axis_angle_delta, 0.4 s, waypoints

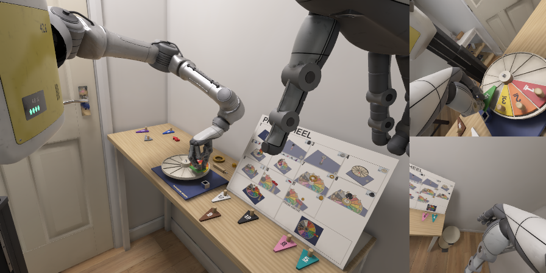R 514 -333 438, 0 0 -100, 100 0 0, 104, tips 9 -10 133, 25 112 135, 7 113 135, -11 113 131. L 493 261 86, -1 -18 -98, 98 20 -5, 2, tips 17 -41 134, 26 -58 135, 6 -61 135, -11 -47 60. Base. Camera 359 -525 519, 17 91 -38, 99 -16 5

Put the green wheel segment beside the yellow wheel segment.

right position: 0.0 0.0 0.0
left position: -0.1 0.5 -1.5; rotation: 0.10 -0.01 -1.00 5.1; gripper: 0.0; thumb: -0.3 -1.0 -0.3; index: -0.1 0.4 -0.2; middle: 0.0 0.5 -0.2; ring: 0.0 0.1 0.0
base: 0.0 0.0 0.0
